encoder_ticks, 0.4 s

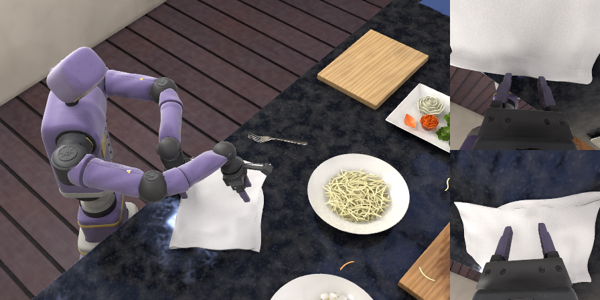R joints 94 28 -97 68 -101 71 50, 506 -139 66, 31 -4 -95, -12 -99 0, 44. L joints 92 -7 -92 84 80 -87 84, 324 -117 70, 14 -1 -99, -13 -99 0, 44. Torso joints 404. Camera 503 -1168 1440, -3 66 -75, 100 -3 -6
3115,2365,940,2822,895,2857,2617,44,3095,1973,999,3008,2961,1057,3006,44,404

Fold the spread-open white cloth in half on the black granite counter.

3109,2361,941,2808,897,2854,2608,44,3088,1971,996,2995,2959,1061,2998,44,404
